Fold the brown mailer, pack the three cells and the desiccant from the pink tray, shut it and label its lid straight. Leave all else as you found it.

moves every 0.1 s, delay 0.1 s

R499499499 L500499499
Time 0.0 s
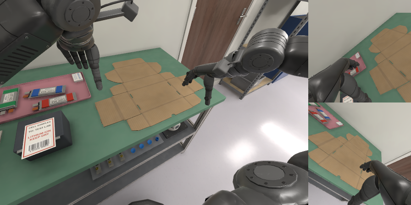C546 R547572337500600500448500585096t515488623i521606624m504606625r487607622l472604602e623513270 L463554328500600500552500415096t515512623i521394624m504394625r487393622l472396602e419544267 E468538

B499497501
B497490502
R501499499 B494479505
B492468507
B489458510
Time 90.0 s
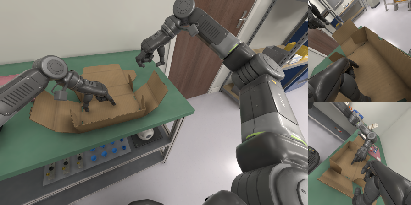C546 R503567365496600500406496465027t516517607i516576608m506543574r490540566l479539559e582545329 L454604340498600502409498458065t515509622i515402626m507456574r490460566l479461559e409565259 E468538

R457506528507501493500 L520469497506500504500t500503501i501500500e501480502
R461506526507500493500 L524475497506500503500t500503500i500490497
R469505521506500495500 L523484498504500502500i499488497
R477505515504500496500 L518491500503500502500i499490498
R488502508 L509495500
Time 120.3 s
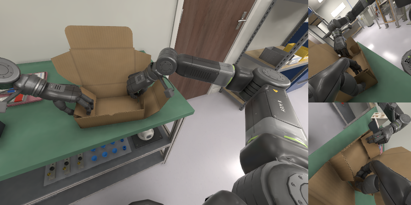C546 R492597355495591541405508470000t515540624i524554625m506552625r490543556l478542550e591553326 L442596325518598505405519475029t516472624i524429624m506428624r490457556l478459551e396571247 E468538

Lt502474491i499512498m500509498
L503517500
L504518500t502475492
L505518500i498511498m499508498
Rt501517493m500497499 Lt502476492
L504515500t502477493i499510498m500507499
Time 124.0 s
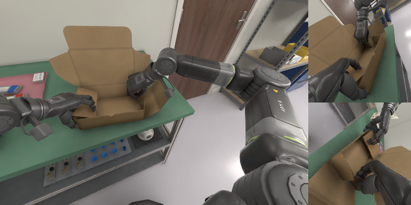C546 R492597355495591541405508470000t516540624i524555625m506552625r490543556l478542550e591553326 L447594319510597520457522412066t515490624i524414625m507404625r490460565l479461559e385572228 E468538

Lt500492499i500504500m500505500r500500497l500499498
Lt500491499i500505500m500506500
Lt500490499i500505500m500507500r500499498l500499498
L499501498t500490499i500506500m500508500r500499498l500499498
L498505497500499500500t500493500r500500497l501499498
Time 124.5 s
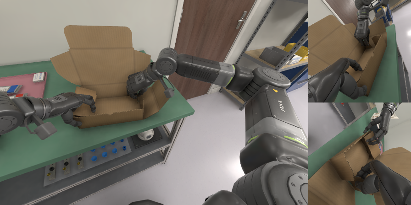C546 R492597354495591541405508470000t515540624i523555625m506552625r490543556l478542550e591553326 L447594319510597520458522412053t516482624i524420625m507408625r490459562l478460556e385572229 E468538

L498508497t500497500r500500497l500499498
L499509498t499499500r499499498
L499509498t499498500i500501500m499505500r499499500l500501500e499501499
L500507499r500500502l501501501
L500506499l501501502
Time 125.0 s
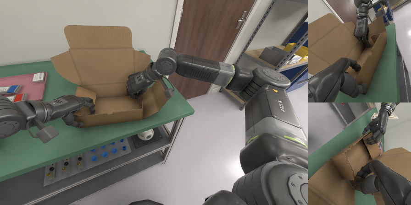C546 R491597354495591541405508470000t515540624i523555625m506552625r490543556l478542550e590553326 L447597319510597521459523412042t516476624i524425625m507412625r490458557l478459553e385573227 E468538

L500507499r500501503
L500508499
L500509499r500501503
L501511499
L501511499m500503500
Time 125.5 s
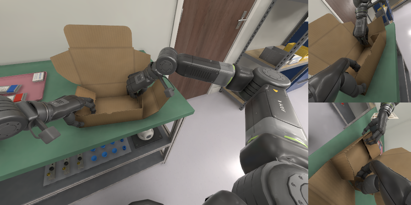C546 R491596355495591541405508470000t515540624i523554625m506552625r490543556l478542550e590553326 L448597319509597521458523412041t516476624i524426625m506414625r490458558l479460555e385573228 E468538

L500511499
Rt500516494
L499510499l500501501
hold
hold
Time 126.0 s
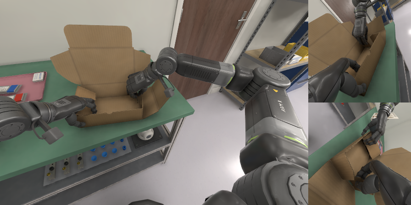C546 R491596355495591541405508470000t515540624i523554625m506552625r490543556l478542550e590553326 L448598319508597522458523412041t516476624i524426625m506415625r490458558l478460554e385573229 E468538

Lt500496499i500503500m500505500
hold
L499509498499500499500l501500502
L500505499500501503500t500495500
L502500499500501507500t500496500i500501500m500503500l501500501
L503494500501502510500t500499500i500500499m500501500r500500501l499500500
L503489500502502511500t500501500i500499500m500499500r500499498l499500499
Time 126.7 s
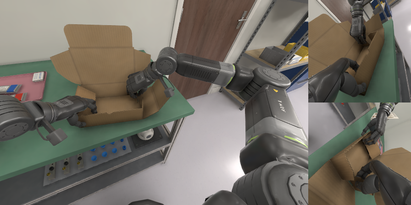C546 R492596354495591541405508470000t515540624i523554625m506552625r490543556l478542550e591553326 L449598319501598522456520413036t516474624i524429625m507417625r490459561l479460555e386572230 E468538

L500488498501506509500t500502500m500498500
L496489495500508506500t499500500i500500501m500499500r500500499
L493493495499510504500t500501500i500499500
L492496497499511503500t500503500i500499500m500498500
L491499499499511502500t500511500i500490500m500492500r500500501l501500501
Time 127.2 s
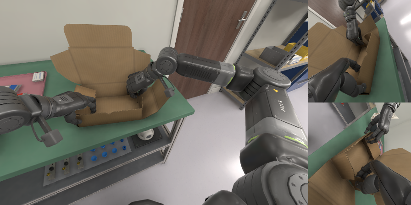C546 R492596354495591541405508470000t515540624i523554625m506552625r490543556l478542550e591553325 L448594318492597523444515419040t516475624i524426625m507415625r490459559l477460554e386567232 E468538

L491499501500511502500t499507500i500495500m500498500r500500502l501500502
L492499503501513502500t499510500i499490499m500495500r500501503
L494499506502516501500m500498500r500502503
L494499508502518501500t500511500i499488499m500492500r500501503l500500502
L495500508502518501500t500507500i500493500m500497500
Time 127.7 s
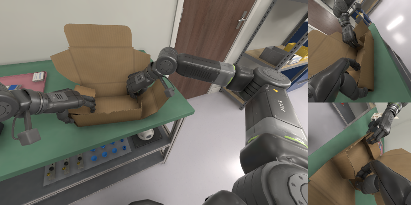C546 R492596354495591541405508470000t515540624i523554625m506552625r490543556l478542550e591553326 L444593320495597525426513434062t515488624i523414625m507408625r490460563l478460556e385566231 E468538

L496500508498517500500t499507500i500494500m500497500r500500502
L498500507493515500500t499501500i500504501r500500502l501501502
L500498506490515500500t500486500i500509501m499505500r500500501l501501501
L501498506490514500500t501475498i500514501m499511500r500499498l501500498
L500498506490514500500t502468495i499516500m499515499r500500497
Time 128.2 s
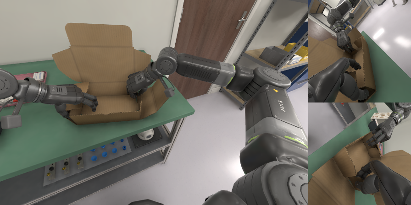C546 R492596354495591541405508470000t515540624i523554625m506552625r490543556l478542550e591552325 L443593323501598518411509455064t516490625i523414626m506407626r491460565l479461559e389566237 E468538

L501499506490514500500t501473494i499511499e518490526
L501498506490515500500t499511501i501498500m500504500r499500502l500500502
L502499506491514501500t498519503i501497500m501504501r499500503l500500502
L503502504492509508500t498521502
L503506502494503515500t499505501i500504500m500502500r500500502l500500501
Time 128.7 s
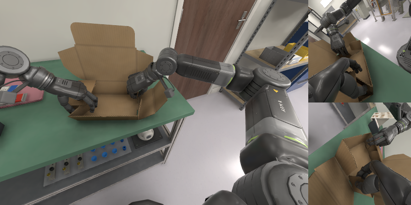C546 R492597354495591541405508470000t515540624i523555625m506551625r490543556l478542550e591553325 L443594326503600502403503476048t516484625i523422626m506421626r490460565l479461558e397563249 E468538

L502508499495500520500t499498500i500501500m500501500
L499510498495500521500t500488499i500503500m500504499r500500499
L494516498495500519500t502477496i500507499m500509498r500500497l500500498
L491520497495500517500t502467491i499514497m499515495l501500497
L489524497495499515500t503466489i499516496m498519494r500500497
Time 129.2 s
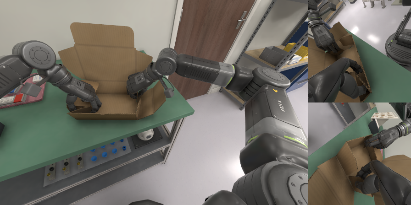C546 R491597355495591541405508470000t515540624i523555625m506551625r490543556l478542550e590553326 L443596327474596496406474479037t515477624i523429625m508423625r490460565l478461558e403556257 E468538

L487527497494498513500t503469489i499512497m498521494r500500497l501499498
L486528497494498510500t503470489i499507498r500500497l501500498
Lt503470489i499504499m497522494r499500497l500500498e503504503
L484528496492497505500t504469488i500503499m496522493r499500497l500500498
L484528496
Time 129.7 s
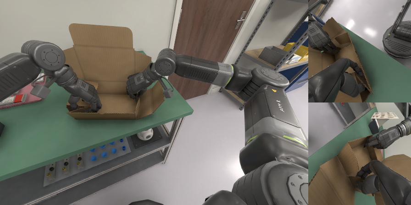C546 R491597355495591541405508470000t515540624i523555625m506551625r490543556l478542550e588553327 L442596328464593498409464479022t515472623i522445621m509425625r491461562l479460555e403553259 E468538

Lt504468488i500503500m496523494r499500497l500499498
hold
hold
Lt505467487i500503499m498523492r499499498l500499499
hold
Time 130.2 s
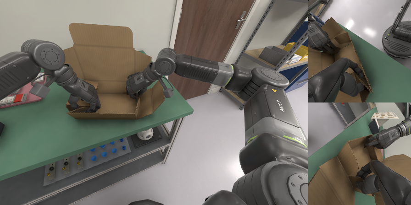C546 R491597355495591541405508470000t515540624i523555625m506551625r490543556l478542550e588553327 L442596327463593498409464480017t514470623i522448621m508427626r491461559l479459552e403552259 E468538

hold
Rt499516494i499490496m500497499 Lt505467486i500501500m496522492r499499499l500499499
hold
hold
Lt505467486i500502500m497523491r499499499
